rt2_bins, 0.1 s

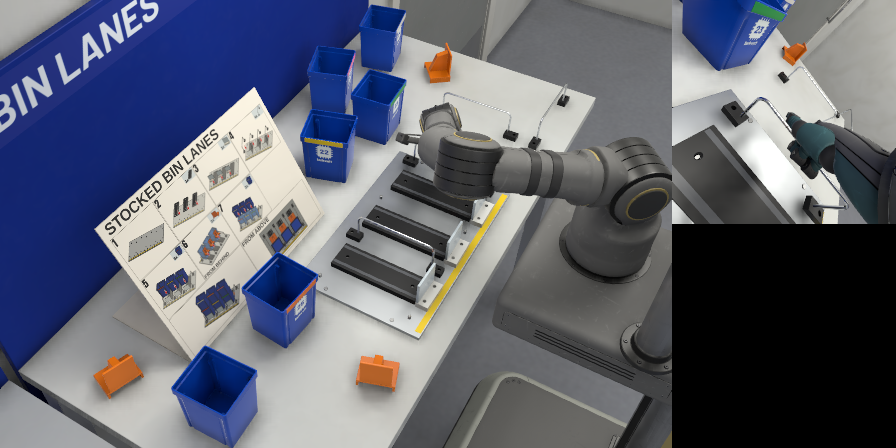R 417 -168 39, -5 10 -99, 6 -99 -11, 0, tips 46 84 65, 20 39 47, 4 38 45. Base. Camera 5 947 1159, 35 -58 -74, -86 -51 -1

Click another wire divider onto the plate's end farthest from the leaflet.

0 128 128 125 128 128 128 255 128 128 128 128 128 128 128 128 128 128 128 128
